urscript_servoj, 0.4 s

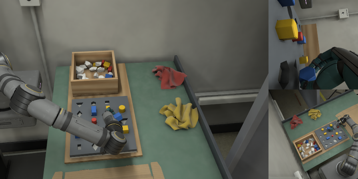R joints 60 80 47 57 13 92 -158, 495 -127 66, 40 58 -71, -45 80 41, 29, tips 13 18 104, 17 59 105, 3 59 105. Torso joints 505. Base. Camera 421 -851 897, 15 72 -67, 99 -16 5
servoj([1.0513, 1.3943, 0.8282, 0.9964, 0.2197, 1.6087, -2.7546])
rq_move(164)
set_thumb([0.013, 0.018, 0.104])
set_index([0.017, 0.059, 0.105])
set_middle([0.003, 0.059, 0.105])
set_torso([0.505])
set_base([0.000, 0.000, 0.0000])

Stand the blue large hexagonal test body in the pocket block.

servoj([1.0612, 1.3101, 0.8067, 1.0596, 0.2716, 1.5784, -2.5482])
rq_move(210)
set_thumb([0.014, 0.028, 0.103])
set_index([0.018, 0.051, 0.104])
set_middle([0.004, 0.056, 0.104])
